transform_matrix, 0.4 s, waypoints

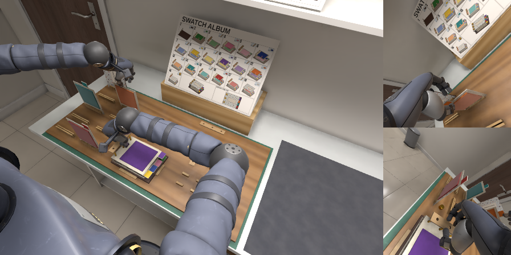R 396 212 87, 13 -2 -99, 3 100 -1, 9, tips 17 29 107, 18 62 108, 7 44 66, -10 42 58, -22 40 53. L 595 328 194, 3 24 -97, -100 0 -3, 26, tips 15 -27 124, 24 -67 125, 7 -67 126, -10 -40 66, -22 -39 60. Base. Camera 92 -241 748, 58 29 -76, 48 -87 3
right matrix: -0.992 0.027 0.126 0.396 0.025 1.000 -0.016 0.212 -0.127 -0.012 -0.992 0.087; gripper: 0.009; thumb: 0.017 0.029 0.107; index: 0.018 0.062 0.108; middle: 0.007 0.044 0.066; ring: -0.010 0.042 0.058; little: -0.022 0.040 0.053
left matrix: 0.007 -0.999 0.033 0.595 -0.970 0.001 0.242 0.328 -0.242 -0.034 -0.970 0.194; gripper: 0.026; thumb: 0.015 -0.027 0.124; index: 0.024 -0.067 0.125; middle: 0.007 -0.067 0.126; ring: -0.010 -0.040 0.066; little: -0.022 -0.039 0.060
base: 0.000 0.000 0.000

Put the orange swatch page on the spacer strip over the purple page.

right matrix: -0.987 0.073 0.144 0.395 0.067 0.997 -0.048 0.211 -0.147 -0.038 -0.988 0.082; gripper: 0.000; thumb: 0.016 0.031 0.105; index: 0.018 0.057 0.106; middle: 0.007 0.044 0.065; ring: -0.010 0.043 0.058; little: -0.021 0.040 0.054
left matrix: 0.005 -0.999 0.035 0.595 -0.971 0.003 0.239 0.328 -0.239 -0.035 -0.970 0.153; middle: 0.007 -0.068 0.125; little: -0.021 -0.039 0.060
